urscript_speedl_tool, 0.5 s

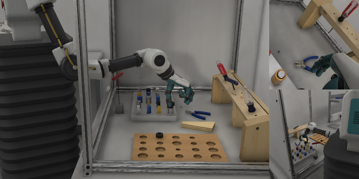R 178 462 1210, 2 100 -1, 95 -2 31, 63, tips 10 6 124, 24 84 125, 7 84 125, -10 40 66, -21 39 59. Base. Camera 1315, 0 32 95, 100 1 0

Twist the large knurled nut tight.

speedl(in_tool([0.016, -0.005, -0.001, 0.00, 0.00, 0.00]), a=5)
rq_move(116)
set_thumb([0.009, 0.008, -0.001])
set_index([0.000, 0.000, 0.000])
set_middle([0.000, 0.000, 0.000])
set_ring([0.000, 0.000, 0.000])
set_little([0.000, 0.000, 0.000])
set_base([0.000, 0.000, 0.000])
